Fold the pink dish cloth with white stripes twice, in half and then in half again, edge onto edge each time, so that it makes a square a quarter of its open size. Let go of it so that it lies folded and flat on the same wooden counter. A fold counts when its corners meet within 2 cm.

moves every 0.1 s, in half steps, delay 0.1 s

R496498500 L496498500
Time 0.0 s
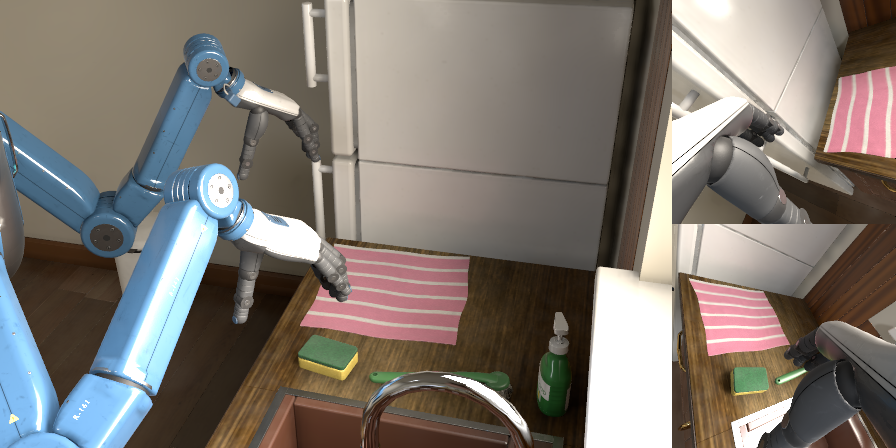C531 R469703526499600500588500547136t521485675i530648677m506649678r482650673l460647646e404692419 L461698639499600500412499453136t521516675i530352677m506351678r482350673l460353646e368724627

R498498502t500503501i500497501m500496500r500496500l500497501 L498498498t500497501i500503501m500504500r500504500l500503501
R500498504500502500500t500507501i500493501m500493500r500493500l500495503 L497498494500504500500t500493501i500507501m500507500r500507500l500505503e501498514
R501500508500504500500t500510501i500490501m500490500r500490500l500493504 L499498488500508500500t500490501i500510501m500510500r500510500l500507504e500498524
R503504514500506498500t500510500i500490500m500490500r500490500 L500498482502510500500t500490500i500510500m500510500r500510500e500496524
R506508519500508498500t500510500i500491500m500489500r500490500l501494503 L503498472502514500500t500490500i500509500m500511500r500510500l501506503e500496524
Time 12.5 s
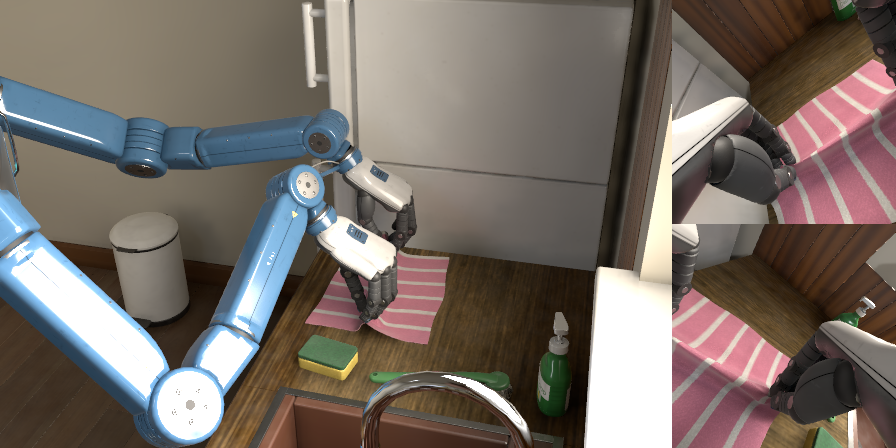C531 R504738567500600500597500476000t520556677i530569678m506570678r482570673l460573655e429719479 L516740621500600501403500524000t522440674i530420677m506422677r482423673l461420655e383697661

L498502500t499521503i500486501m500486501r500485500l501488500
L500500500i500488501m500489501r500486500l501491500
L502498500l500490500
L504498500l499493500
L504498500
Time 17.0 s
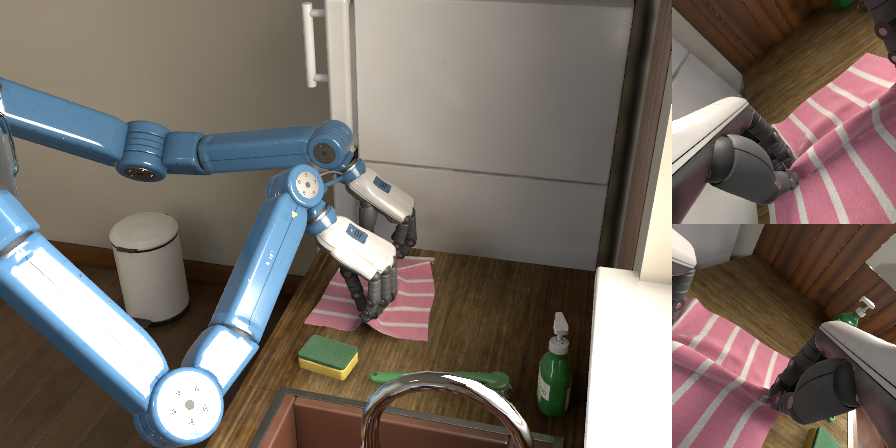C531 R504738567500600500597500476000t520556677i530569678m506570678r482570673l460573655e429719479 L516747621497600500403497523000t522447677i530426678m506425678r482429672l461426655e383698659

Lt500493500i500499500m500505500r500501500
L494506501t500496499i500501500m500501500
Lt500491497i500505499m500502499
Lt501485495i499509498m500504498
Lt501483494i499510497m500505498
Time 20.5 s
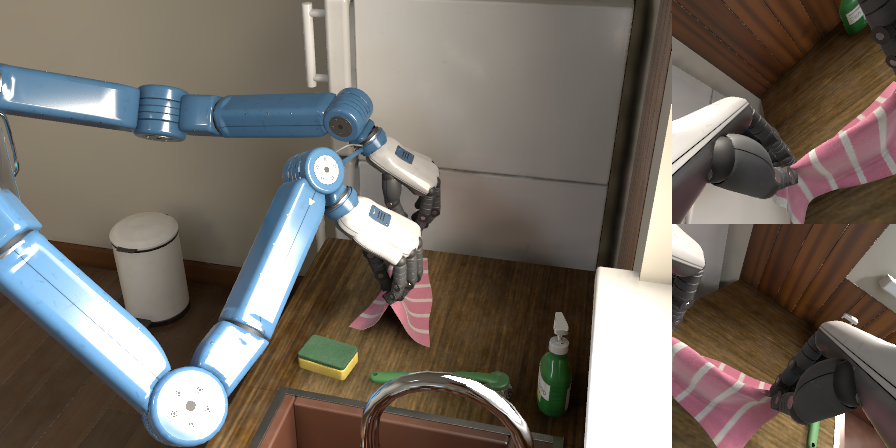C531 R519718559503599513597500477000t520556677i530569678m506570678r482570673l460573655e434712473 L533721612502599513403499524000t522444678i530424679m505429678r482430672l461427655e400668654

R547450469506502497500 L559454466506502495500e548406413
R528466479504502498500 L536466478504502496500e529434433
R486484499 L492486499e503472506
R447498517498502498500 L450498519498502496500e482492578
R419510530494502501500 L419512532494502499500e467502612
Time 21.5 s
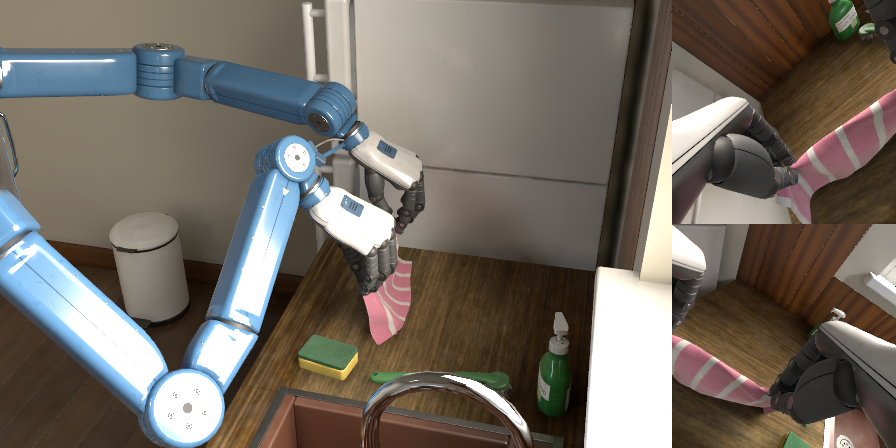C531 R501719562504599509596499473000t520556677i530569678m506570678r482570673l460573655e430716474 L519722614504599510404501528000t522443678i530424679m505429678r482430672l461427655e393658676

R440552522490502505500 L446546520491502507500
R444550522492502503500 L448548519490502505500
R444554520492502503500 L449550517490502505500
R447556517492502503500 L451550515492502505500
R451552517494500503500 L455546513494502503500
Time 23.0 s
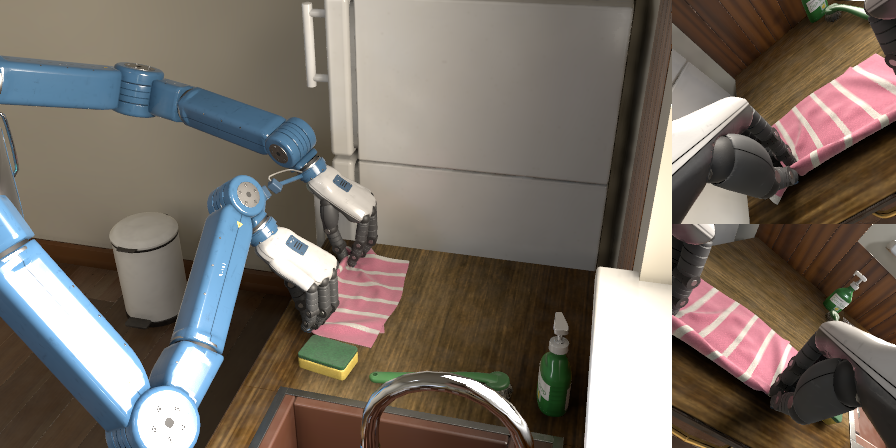C531 R477744569501600500596499471000t520556677i530569678m506570678r482570673l460573655e419726477 L497744621500600500405500530000t522443678i530424679m505429678r482430672l461427655e376674692

R516464494502500500500 L512468495502500500500
R523450492504500500500e528478501 L519458492504500500500
R533438489506500499500e539466492 L527448489506498497500
R539434486506498499500e541462492 L533446489506498497500
R543436486504498500500e538466494 L537444488506498497500
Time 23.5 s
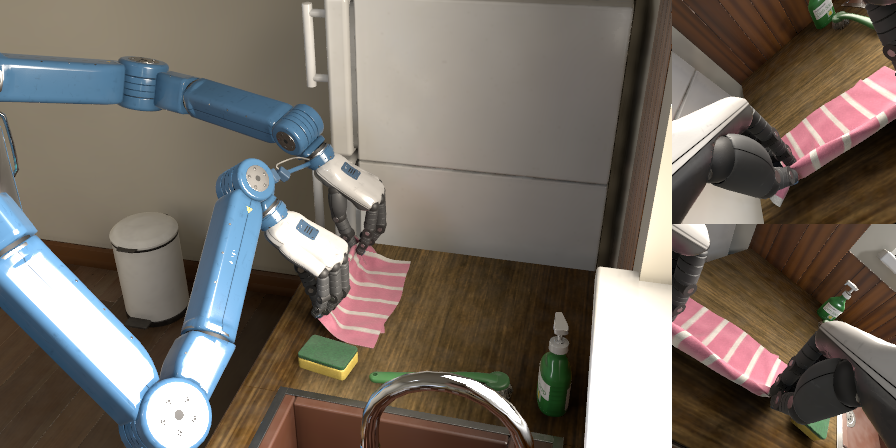C531 R485731567501600503596500471000t520556677i530569678m506570678r482570673l460573655e426720475 L504733619501600503404500529000t522443678i530424679m505429678r482430672l461427655e382668688

R545440485506500497500 L539446488506498497500
R549442483506500497500 L543446486506498497500
R548444481508498497500 L543448484506498497500
R552446481508498497500 L547448483508498495500
R556450480508498497500 L550452481508498495500
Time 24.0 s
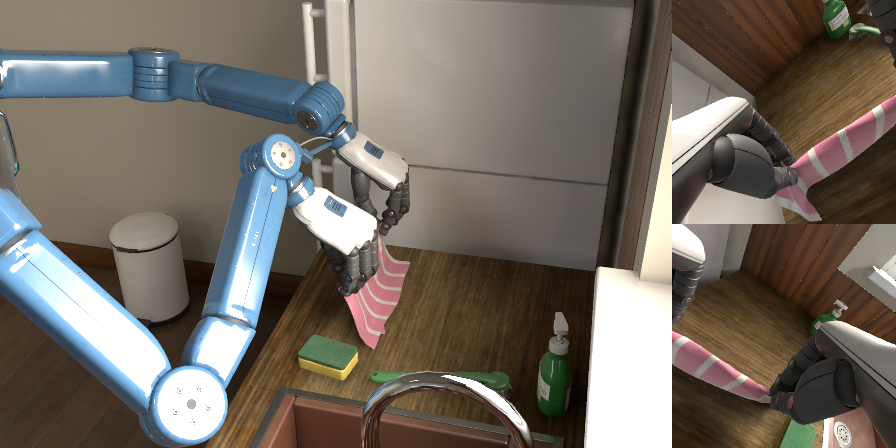C531 R499716563502600509596501473000t520556677i530569678m506570678r482570673l460573655e433713474 L517719615502600509404500527000t522443678i530424679m505429678r482430672l461427655e392659677

R560458478508498495500 L554458480508498495500
R562466478508500495500 L558466480508498497500
R564474477506500495500 L560474478508498497500e544458415
R564480477506498497500 L562478478506498495500e539458412
R562486478 L560482482505498493500e535474406
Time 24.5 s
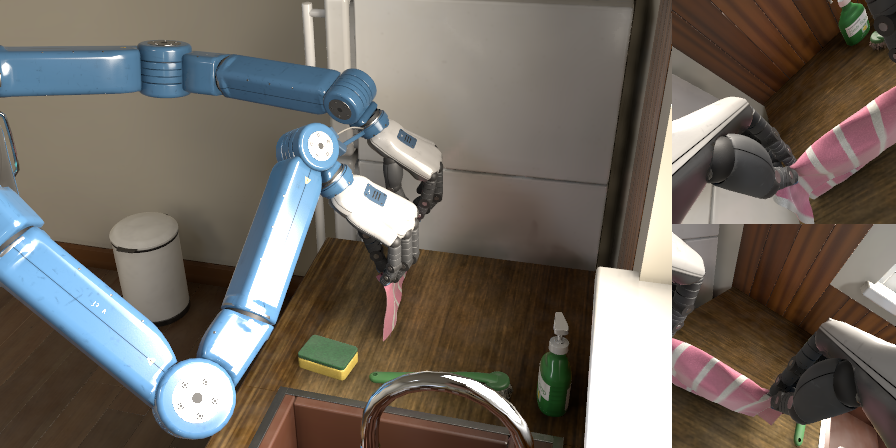C531 R517708557502599515597501475000t520556677i530569678m506570678r482570673l460573655e437707472 L534711609502599514403498526000t522443678i530424679m505429678r482430672l461427655e403649658

R552488481504500496500 L555486484e528486403
R537492486 L537492488
R519496492502500496500 L519496494
R506496499 L506496499
L498496502502498496500
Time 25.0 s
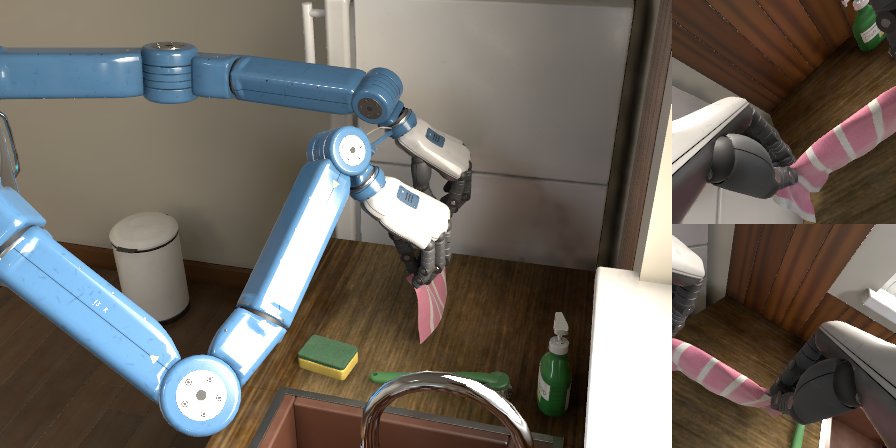C531 R527707554504599517597501475000t520556677i530569678m506570678r482570673l460573655e439705471 L543710606503599516403499525000t522443678i530424679m505429678r482430672l461427655e407646643

hold
L494498501502500498500
hold
hold
hold
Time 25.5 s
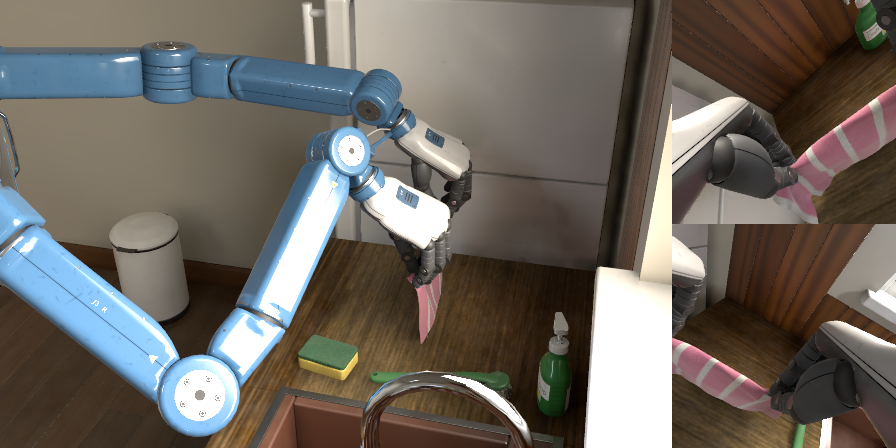C531 R527707554504599517597500475000t520556677i530569678m506570678r482570673l460573655e439705471 L544710606504598517403500525000t522443678i530424679m505429678r482430672l461427655e407646643

hold
hold
hold
hold
hold
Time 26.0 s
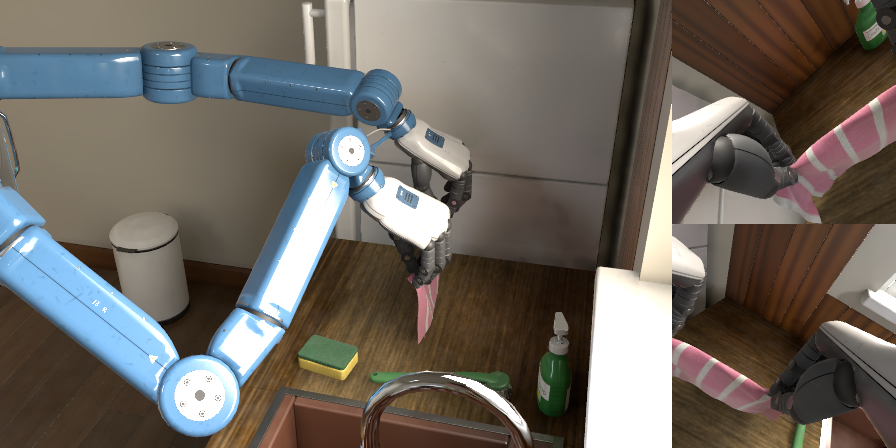C531 R527707554504599517597500475000t520556677i530569678m506570678r482570673l460573655e439705471 L544710606504598517403500525000t522443678i530424679m505429678r482430672l461427655e407646643

hold
hold
hold
hold
hold
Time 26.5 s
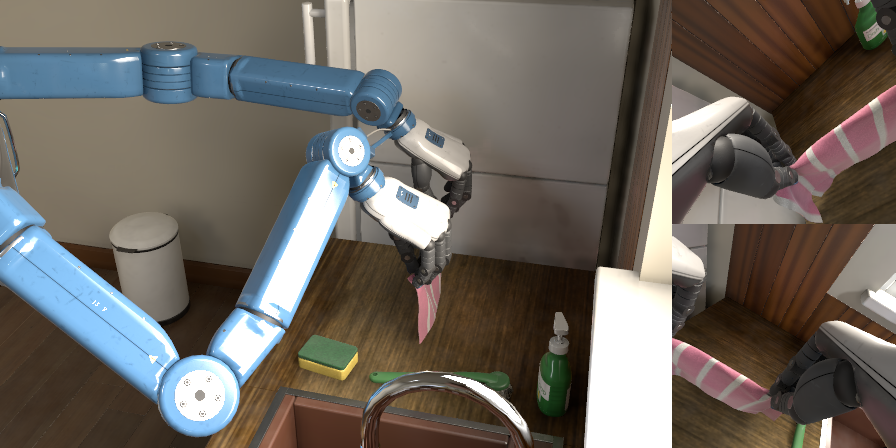C531 R527707554504599517597500475000t520556677i530569678m506570678r482570673l460573655e439705471 L544710606504598517403500525000t522443678i530424679m505429678r482430672l461427655e407646643

hold
hold
hold
hold
hold
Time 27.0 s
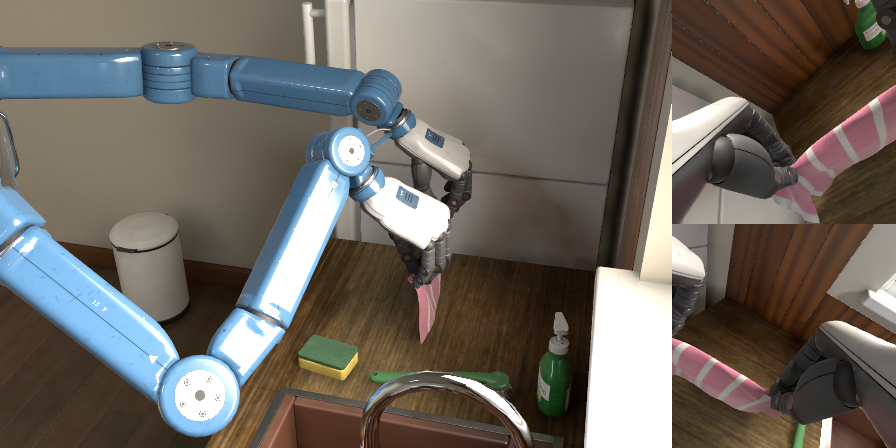C531 R527707554504599517597500475000t520556677i530569678m506570678r482570673l460573655e439705471 L544710606504598517403500525000t522443678i530424679m505429678r482430672l461427655e407646643

R496498500
R490504503 L488502503
R484512506 L481510506498502500500
R471524511498500500500e492508499 L467520511
R457534516496502500500 L455530515496502500500
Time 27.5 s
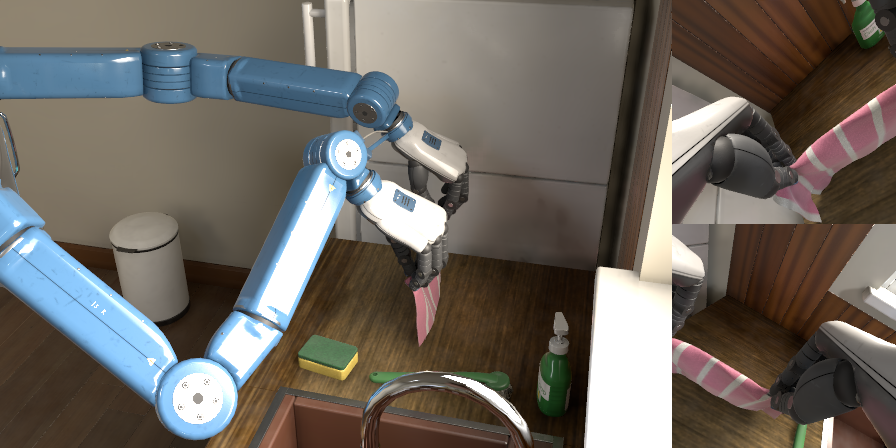C531 R524711555504599516597500475000t520556677i530569678m506570678r482570673l460573655e437706470 L541713607505599516403500525000t522443678i530424679m505429678r482430672l461427655e405648649

R448540519494502501500 L444538520494502501500
R440544522494502503500 L440538522492502503500
R438540522492502503500 L436538523490502505500
R436538523490502503500 L434538523490504505500
R436536523490502503500 L432538523490504505500
